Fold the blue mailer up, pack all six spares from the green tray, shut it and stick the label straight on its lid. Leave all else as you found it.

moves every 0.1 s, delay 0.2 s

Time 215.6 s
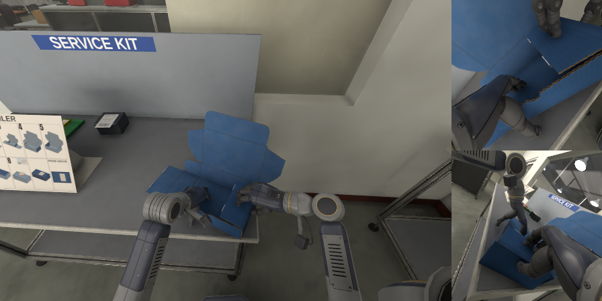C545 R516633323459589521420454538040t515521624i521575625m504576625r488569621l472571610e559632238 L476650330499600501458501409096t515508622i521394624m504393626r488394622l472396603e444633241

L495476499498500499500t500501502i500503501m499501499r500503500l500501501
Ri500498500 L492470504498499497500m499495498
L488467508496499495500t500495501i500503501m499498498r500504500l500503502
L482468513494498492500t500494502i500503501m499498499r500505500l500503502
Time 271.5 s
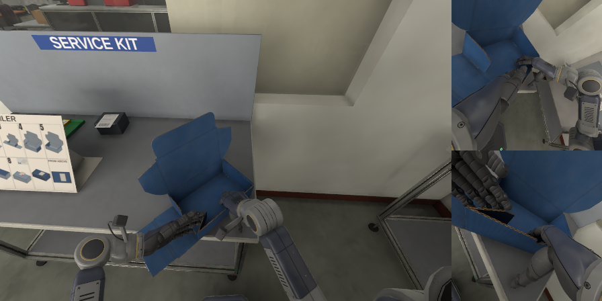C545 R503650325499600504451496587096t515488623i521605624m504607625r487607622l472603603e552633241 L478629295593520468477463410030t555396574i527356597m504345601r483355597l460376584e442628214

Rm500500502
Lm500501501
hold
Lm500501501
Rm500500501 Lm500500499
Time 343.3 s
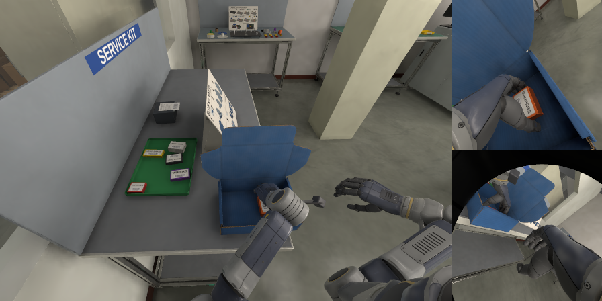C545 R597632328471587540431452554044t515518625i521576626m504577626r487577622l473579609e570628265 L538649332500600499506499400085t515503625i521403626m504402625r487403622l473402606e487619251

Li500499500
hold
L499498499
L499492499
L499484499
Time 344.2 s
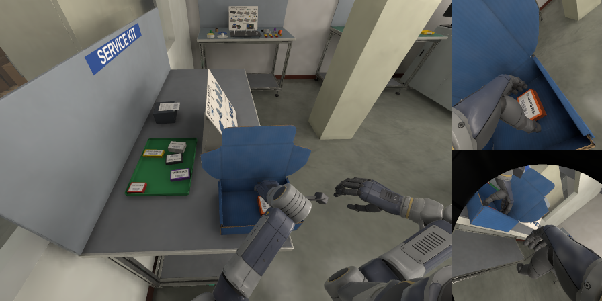C545 R597632328471587540431452554044t515518625i521576626m504577626r487577622l473579609e570628265 L538642332500600500506500400086t515504625i521403625m504402625r487403622l472402606e489618251

L469471498
L459484497e491507497
L451493496
L447497496
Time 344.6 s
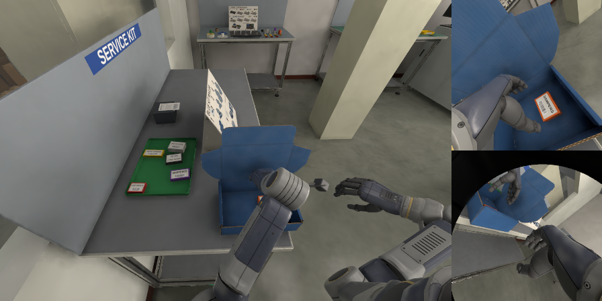C545 R597632328471587540431452554044t515518625i521576626m504577626r487577622l473579609e570628265 L530627332500600500505500400086t515504625i521403625m504402625r487403622l472402606e490617253

L446499496
L448498495
L449498495
L449499495
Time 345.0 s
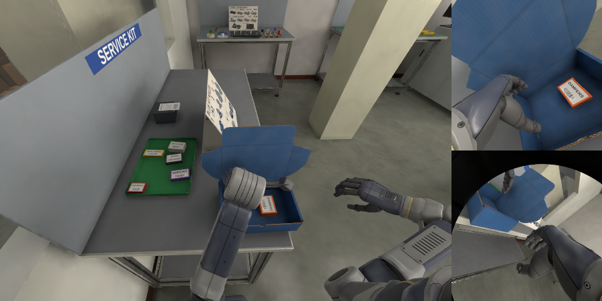C545 R597632328471587540431452554044t515518625i521576626m504577626r487577622l473579609e570628265 L507625331500600500505500400086t515504625i521403625m504402625r487403622l472402606e481623251

L448500495e483508497
L447501498500501500500t500498500i500502500m500503500r500502500l500501501
L449501506501503500500t500497500i500503500m500501500
L451502515503504500500t500498500i500503500m500503500r500503500l500502501
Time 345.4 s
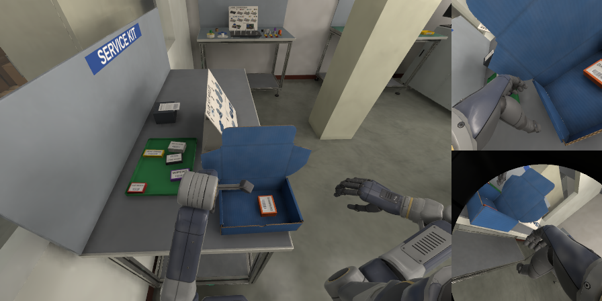C545 R597632328471587540431452554044t515518625i521576626m504577626r487577622l473579609e571628265 L485625329500600500505500400086t515504625i521403625m504402625r487403622l472402606e472628250

L453503523504506500500t500497500i500503500m500504500r500503500
L454503527504508500500t500497500m500502500r500505500l500505502
L454505529505508500500t500499500i500503500m500503500r500503500l500502501
L457507530505507500500t500497500i500504500m500505500r500504500l500504501e501492528
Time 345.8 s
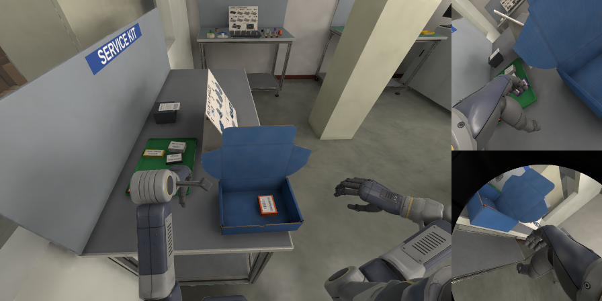C545 R597632328471587540431452554044t515518625i521576626m504577626r487577622l473579609e571628266 L463626336500600503498503400080t515501625i521406625m504406625r487406622l472404607e467629254

L467507534504505500500i500504500l500502501
L479506539503504500500
L489506546t500501500
L495506550t500495500i500504500m500502500
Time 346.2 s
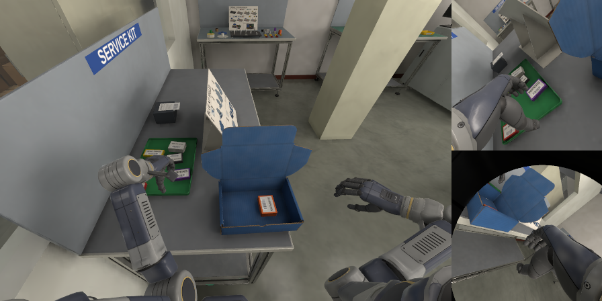C545 R598632328471587540431452554044t515518625i521576626m504577626r487577622l473579609e571628265 L446628350502600509488509401071t515497625i521411625m504411625r487411622l472409608e468625266

L497505552t500499500i500500501m499500500
L498504552t500497500i500502500m500501500e499476535
L500505552t500501500i500498500m500499500e497474534
L501506552e492473532
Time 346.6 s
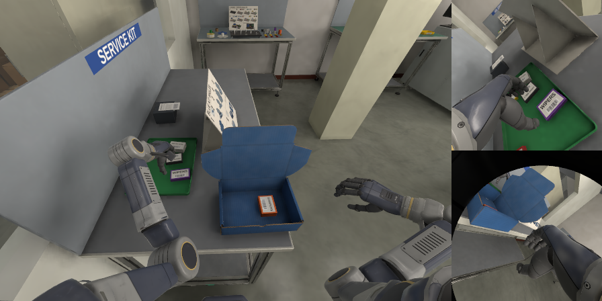C545 R598632328471587540431452554044t515518625i521576626m504577626r487577622l473579609e571628265 L442631372502599510486510402066t515494625i521414626m504412625r487411622l472409609e468617282

L501507550e488473530
L500508547
L500512540
L499516532
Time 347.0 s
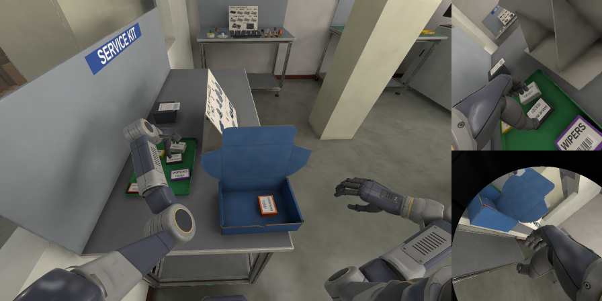C545 R598632328471587540431452554044t515518625i521576626m504577626r487577622l473579609e571628265 L442634395502600510486510402068t515495625i521412626m504412625r487411622l472409609e464605297

L499518523
L499517515501500501500
L500515506
L501513500
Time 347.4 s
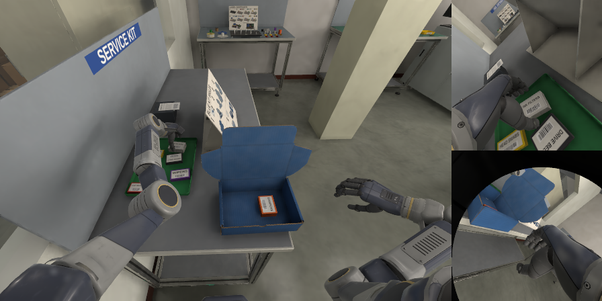C545 R598632328471587540431452554044t515518625i521576626m504577626r487577622l473579609e571628265 L441641410502600510486510402068t515495625i521412626m504412625r487411622l472409609e455596305

L501510498
L500507498
hold
hold
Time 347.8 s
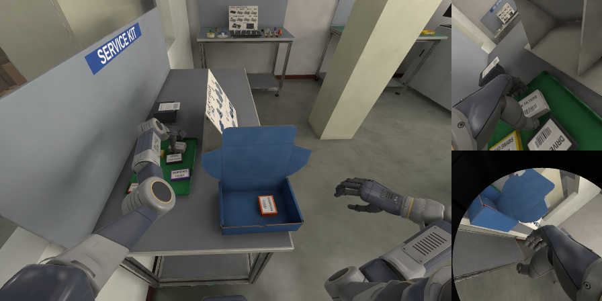C545 R598632328471587540431452554044t515518625i521576626m504577626r487577622l473579609e571628265 L441647412501599510486510402068t515495625i521412626m504412625r487411622l472409609e453595306

hold
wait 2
L501500498
hold
hold
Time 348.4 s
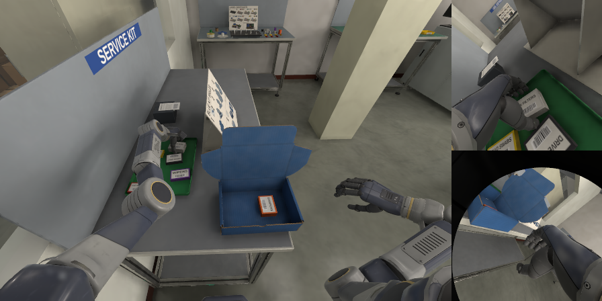C545 R598632328471587540431452554044t515518625i521576626m504577626r487577622l473579609e571628265 L441648412501599510486510402068t515495625i521412626m504412625r487411622l472409609e453595306

hold
L498500499t501500499i500502500m500503500r500503500l500502501
L496501499t501498500i500504500m500505500r500505500l500505501
L496501499500499500500t500496500i500504500m500505500r500505500
Lt499495500i500504500m500505500r500505500l500504500
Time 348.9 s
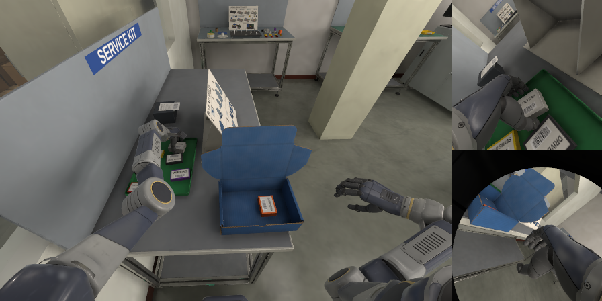C545 R598632328471587540431452554044t515518625i521576626m504577626r487577622l473579609e571628265 L441648412501599510486510402067t515495624i521413626m504413625r487413622l473410609e453595306

L499500499500500500500i500504500m500505500r500505500l500503499
L499500499t499495500i500504500m500505500r500505500l500503500
Lt500495500i500505500m500505500r500505500l500504500
Lt500495500i500505500m500505500r500505500l500505500
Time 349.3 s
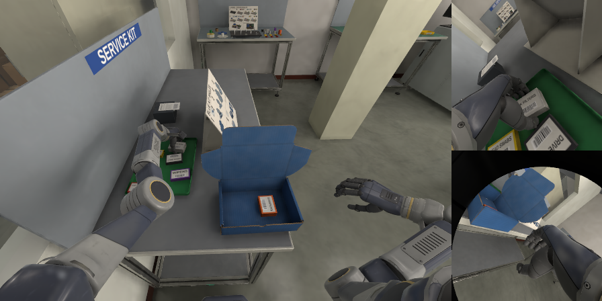C545 R598632328471587540431452554044t515518625i521576626m504577626r487577622l473579609e571628265 L440648412501600509486509401058t515492624i521418626m504420625r487419622l473417609e452595307

Lt500495500i500505500m500505500r500505500
Lt500495500i500506500m500505500r500505500l500504500
Lt499500500i500506500m500501500r500505500l500505500
L499499499i500506500m500499500r500499500
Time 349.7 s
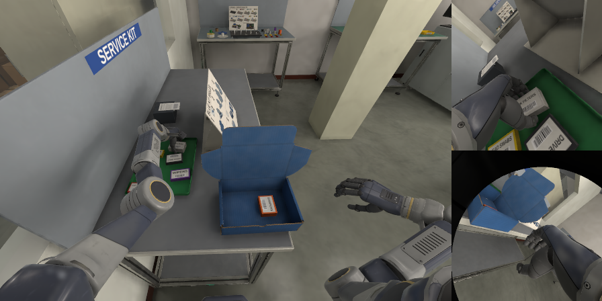C545 R598632328471587540431452554044t515518625i521576626m504577626r487577622l473579609e571628265 L440648412501600510486510401049t516488624i521424626m504425625r487425622l473422609e452595307

L499498498t500494499i500502499m500502499r500501500l500506500
L498498498501500499500t500485499i500504499m500504499r500502500
Lt501479497i500507498m500506499r500503499
Li500509498m500505499
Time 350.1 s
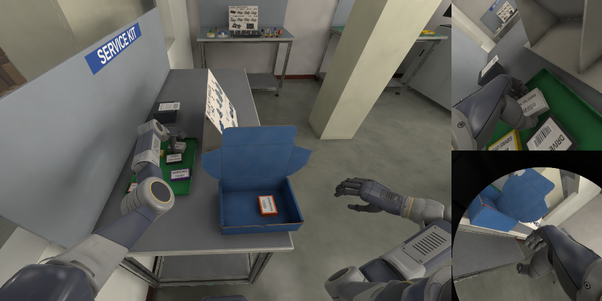C545 R598632328471587540431452554044t515518625i521576626m504577626r487577622l473579609e571628265 L440648412501600510486510401047t515489624i521427626m504426625r487426622l473428609e452595306

Lt501481497i500510498m500506499r501503499l500502500
hold
Lr500502500
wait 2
L500495498
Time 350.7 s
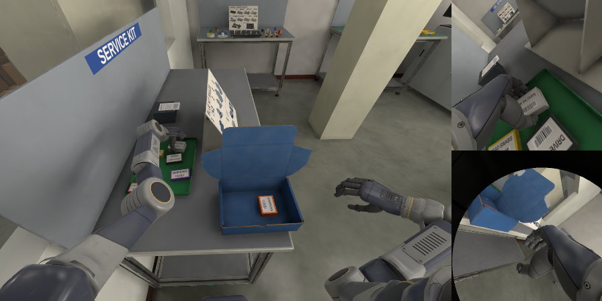C545 R598632328471587540431452554044t515518625i521576626m504577626r487577622l473579609e571628265 L440648412502599510486511402045t516487624i521427625m504427625r488426622l473431609e452595306

L500490498
L500486497500500501500
L501483494
L502481485
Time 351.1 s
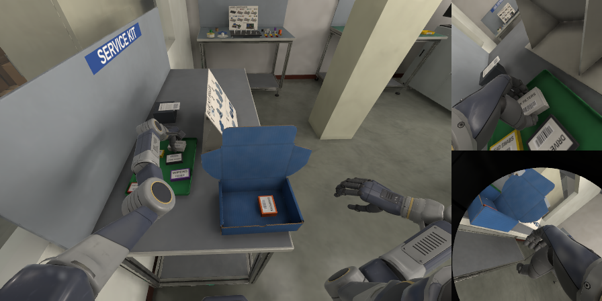C545 R598632328471587540431452554044t515518625i521576626m504577626r487577622l473579609e571628265 L440646412502599510486511402045t516487624i521427625m504427625r487426622l473431609e453595306

L502480476
L503480468e521516484
L504481461499500500500e522518481
L505484455e519521477
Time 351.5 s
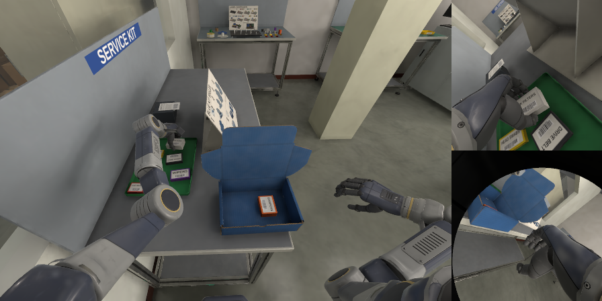C545 R598632327471587540431452554044t515518625i521576626m504577626r487577622l473579609e571628265 L441638406501599511486511402045t516487624i521427625m504427625r487426622l473431609e459599302

L506488451499499500500t499481497m500507498r501503499
L506490449
L505492448499499499500
L505493448499498499500
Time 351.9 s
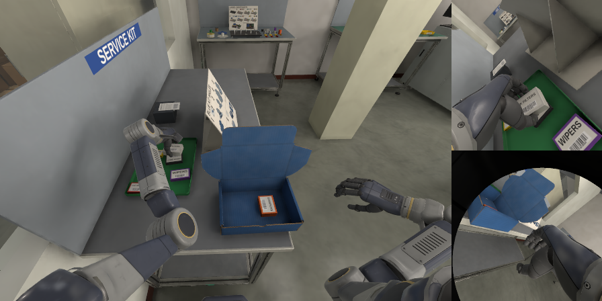C545 R598632328471587540431452554044t515518625i521576626m504577626r487577622l473579609e571628265 L443631387500599511487511401045t516487624i521427625m504427625r487426622l473431609e467609291

L506493448e506519467
L506493447499498500500e503518467
L507494448e498518465
L513496451499498499500e495516464
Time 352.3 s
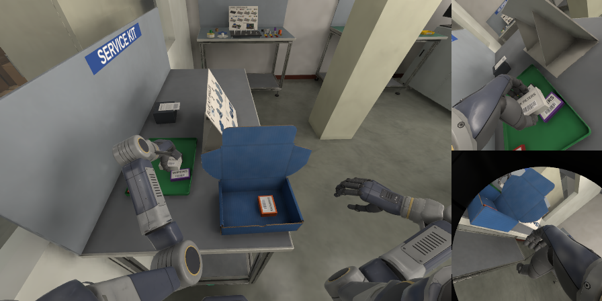C545 R598632328471587540431452554044t515518625i521576626m504577626r487577622l473579609e571628265 L446628365500599511489511401045t516487624i521427625m504427625r488427621l473432609e470620276

L520496456499498499500
L529498462499498500500
L536499467499497500500
L542500472499497500500
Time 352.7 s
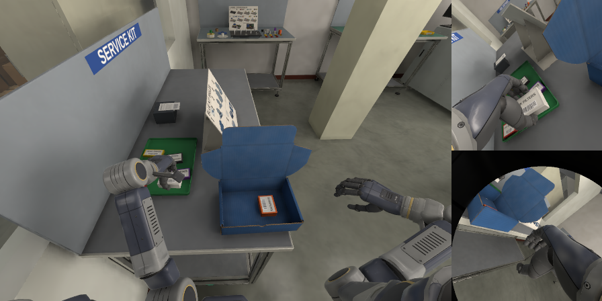C545 R598632328471587540431452554044t515518625i521576626m504577626r487577622l473579609e571628265 L452625344500599511492511401045t516487624i521427625m504427625r488427621l473432609e468627259

L544500476499497500500
L547500482499497499500
L548500489499497499500
L549500497500497500500
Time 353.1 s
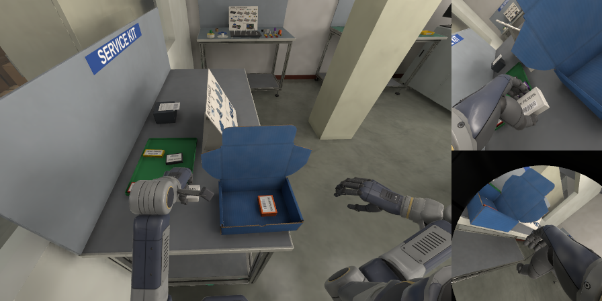C545 R598632328471587540431452554044t515518625i521576626m504577626r487577622l473579609e571628266 L470625332499599510497510401045t516487624i521427625m504427625r488427621l473432609e462631246

L549500502500497500500e527491502
L547502503500497499500
L543505501500497499500
L532513500500498500500
